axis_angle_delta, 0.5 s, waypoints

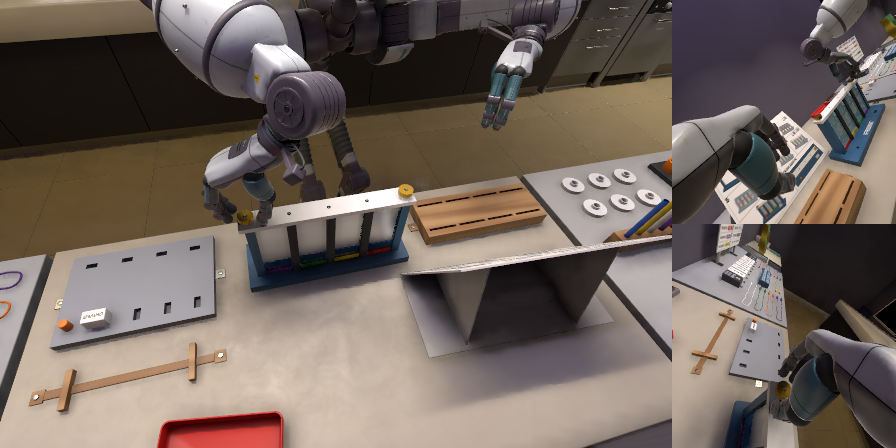R 703 -439 198, -2 -2 -100, -50 -87 3, 41, tips 22 27 153, 30 89 154, 6 88 155. L 682 125 243, 32 -32 -89, -62 64 -45, 31, tips 21 -32 153, 30 -83 155, 6 -84 155. Camera 1136 -459 669, -57 27 -78, 40 91 2

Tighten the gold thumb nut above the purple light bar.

right position: -0.2 0.2 0.0; rotation: 0.00 -0.01 1.00 53.0; gripper: 4.1; thumb: 0.0 -0.1 0.0; index: 0.0 0.0 0.0; middle: 0.0 -0.1 0.0
left position: -0.1 0.0 0.0; rotation: 0.77 -0.55 0.33 0.1; thumb: 0.0 0.0 0.0; index: 0.0 0.0 0.0; middle: 0.0 0.0 0.0
